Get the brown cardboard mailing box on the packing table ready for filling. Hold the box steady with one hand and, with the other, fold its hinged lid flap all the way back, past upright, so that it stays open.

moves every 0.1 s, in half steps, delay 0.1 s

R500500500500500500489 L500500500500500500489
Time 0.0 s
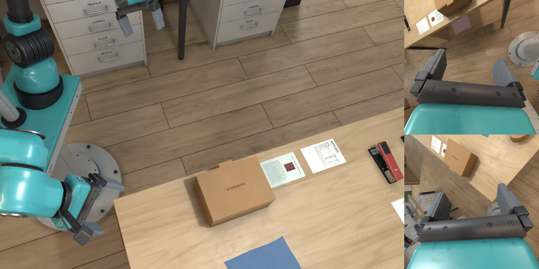C563 R471684293568573509462545419094 L478685421534578448410544507094

R507508510499500502500 L510510495498500501500
R518522524497500503481 L525524486495498505483
R530536540495500505500 L541540479493498509500
R538546555494498507486 L556552472490498512486
R542552564493498509500 L567560469488496513500
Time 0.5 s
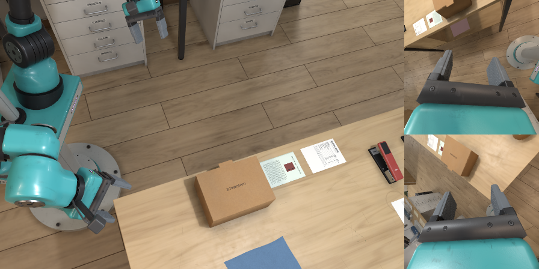C563 R476690299565575507461541418067 L484691418531577445408540504067

R543552568491498508486 L569564470487496511487
R544552571491498508500 L571564470487496511500
R544552573491500510486 L570564472487496511486
R542550572491500510500 L572564473487496511500
R544552573490500507486 L574566473486496513486
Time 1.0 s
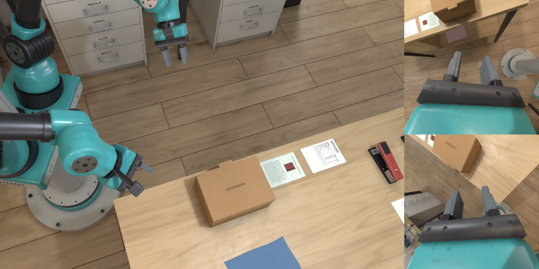C563 R487704319558581500458530414037 L504709410525573436404529496038

R543550568490502507500 L570564472485498510500
R543550568488504507487 L570564472485498510487
R545552569486504504500 L571562470485496510500
R547554569486504504490 L571564468483496510489
R544550565485506502500 L568562467481498507500
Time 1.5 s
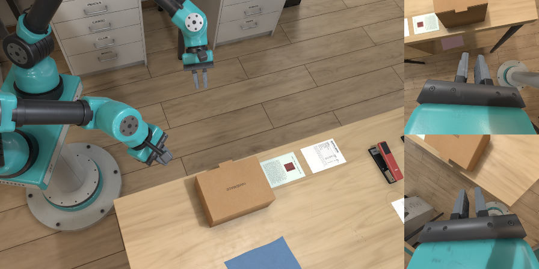C563 R499719339553584489454517413012 L524727403520565427402518490012

R548552566484506499493 L570564466481498507493
R550556564484506498500 L569562462481496509500
R553558561485504496500 L570562460479496509500
R554558553486504492500 L565558456479496507500
R558562552486504490500 L566562452479496507500
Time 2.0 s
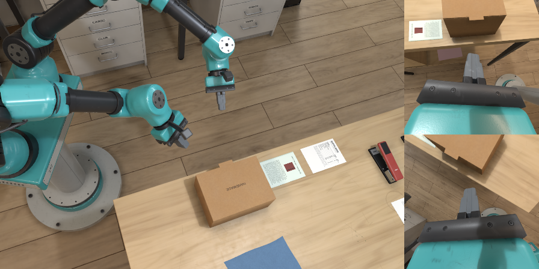C563 R512734356553580473449505414000 L543744393517552416401508485000

R556560543486504490500 L559556446478496504500
R558562537486504490500 L557554446478494504500
R551556527489502488500 L546544449480494505500
R541544516492500491500 L534534460485496502500
R525526507495500495500 L520518473491498502500
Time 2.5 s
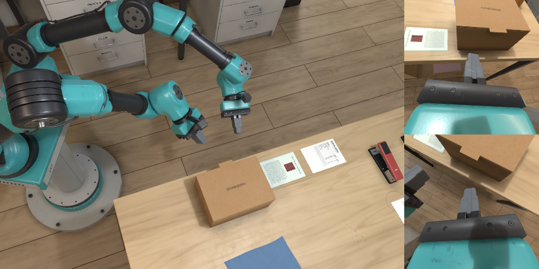C563 R527750367560571462447500415000 L558758379519537409402501480000

R510510503
L501500498498500499500
hold
hold
R509510492 L503504488
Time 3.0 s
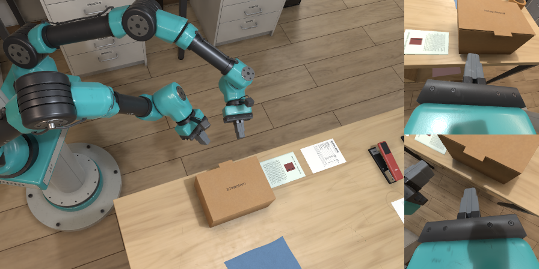C563 R529752368561569462447500415000 L560760377519534408402500480000

R523524479 L508512473
R534538468500502500500 L513520456
R544546463 L518526445
R544548461 L518526445
R540540462 L516522452
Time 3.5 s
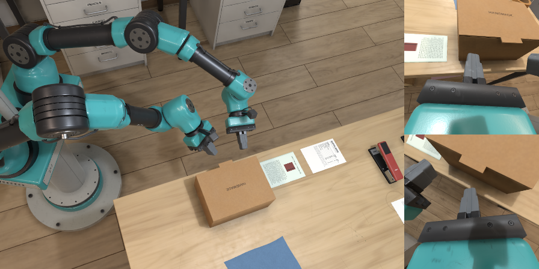C563 R538761361560570461446500416000 L564765367518534408402500480000

R532528468 L512516464
R521516477 L509512476
R512506487 L506506487
L502502494
hold
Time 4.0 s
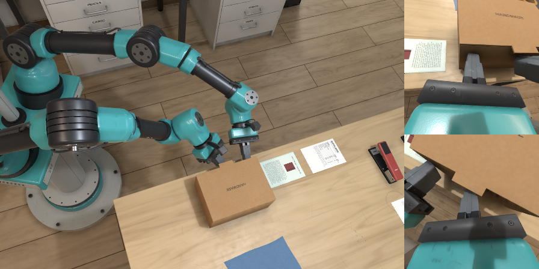C563 R544767354560569461446500416000 L567768359519534408402500480000

hold
R500498500
R501488498
R501474496500502500500
R501462496
R502456494
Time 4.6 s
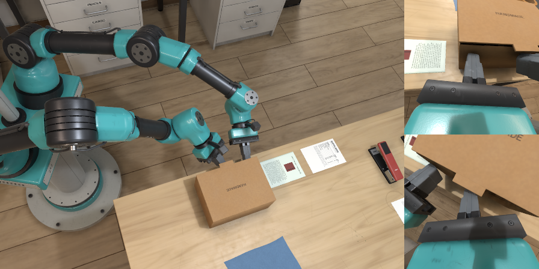C563 R545764354560569461446500416000 L566768359519534408402500480000

R505446491 L501500498
R506438487
R507440483
R507452483 L500496500
R503472488 L498476506500502500500
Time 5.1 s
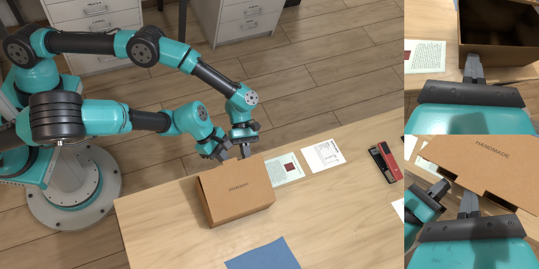C563 R546749351560569461445500416000 L567768359519534408402500480000

L498452508
L500438500
L502440486
L506456471
L507478460
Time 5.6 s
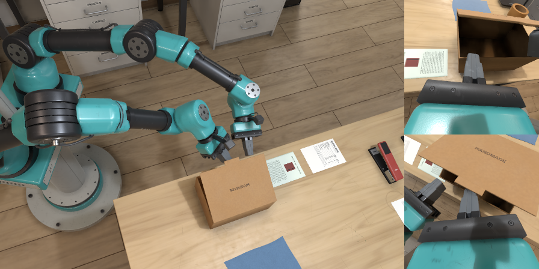C563 R546746349560569460445500416000 L567755359518534408402500481000

L507502462
L504514470
L503516482
hold
hold
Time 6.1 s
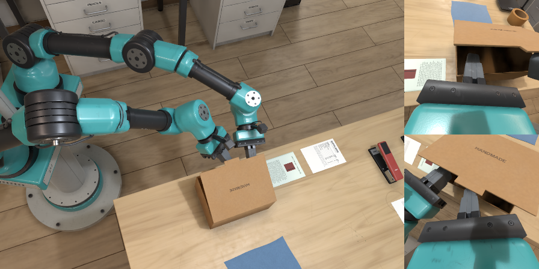C563 R546746349560569460445500416000 L568755350518534408402500481000

hold
L500502500
L500504500
L500504500
L500504500
L500504500
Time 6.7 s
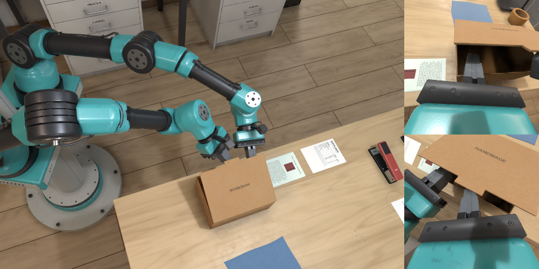C563 R546746349560569460445500416000 L568755350518534408402500481000

L500506500
hold
L500506500
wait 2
R505482489
R509462477
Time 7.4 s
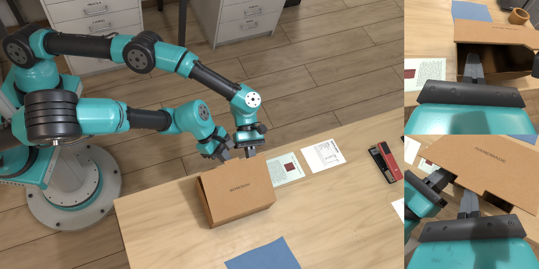C563 R546745349560569460445500416000 L568756350518534408402500481000

R513446462
R518442453501500498500
R520444443
R523450436499500498500
R525462428
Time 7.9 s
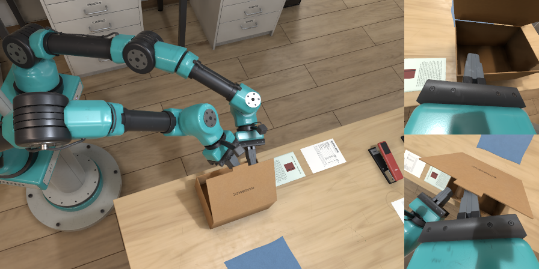C563 R551730337561569461445500416000 L568756350518534408402500481000

R528474423499500498500
R529488421497500497500
R529496421497500497500
R528506423499500498500 L500504500
R527514429499500498500
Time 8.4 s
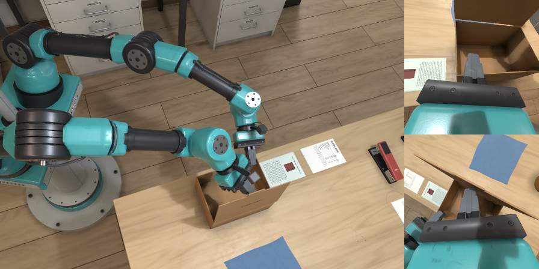C563 R559726316562567459445500416000 L568756350518534408402500481000

R521518440
R517518455
R511514468
R509510477
R505504489
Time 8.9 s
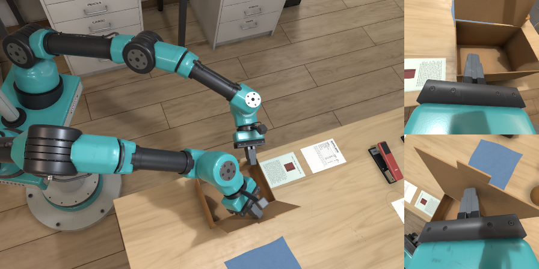C563 R564730302563566459445500416000 L568756350518534408402500481000

hold
hold
R485486510
R464470523500500500517 L500502500
R446456537 L498492506
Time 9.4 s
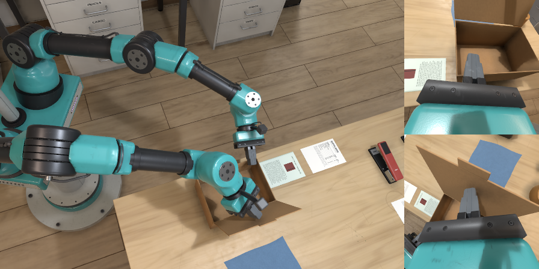C563 R562728303563566459445500416000 L568756350518534408402500481000

R432456547502500501533 L496480513500500500514
R423456553501500502500 L493468531500500500509
R418462556501500502531 L492466550500502500522
R418470556501500502500 L489466568
R417476557501500502528 L486468579502500501527
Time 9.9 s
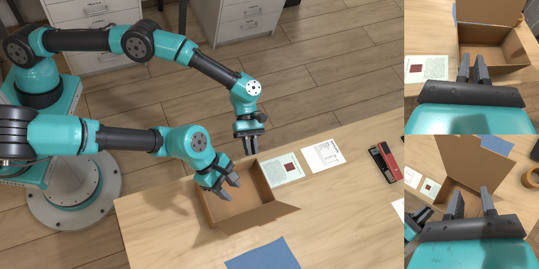C563 R542717316563566459446500416040 L567749359517534407402500481017

R417482557 L485470587
R420486554501500502517 L485474587500502500524
R441492539 L489478576
R459496528 L490482566500500500522
R480500513 L493486548
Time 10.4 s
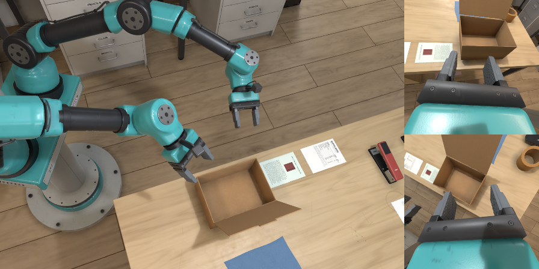C563 R522713329562567460446500416070 L562742381517534408402500482058

L494490536
L497496518
hold
R500500500
hold
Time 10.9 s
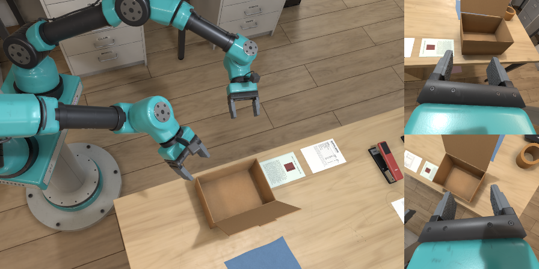C563 R520713330562568460446500416070 L561740387518534408402500481070

L500500500
hold
hold
hold
hold
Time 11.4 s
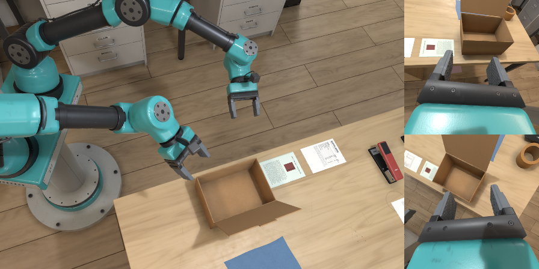C563 R520713330562568460446500416070 L561740387517534408402500481070

hold
hold
hold
hold
hold
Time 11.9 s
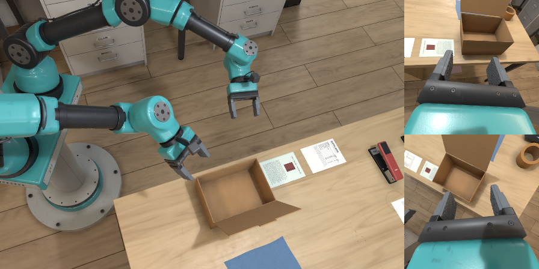C563 R520713330562568460446500416070 L561740387518534408402500481070

done
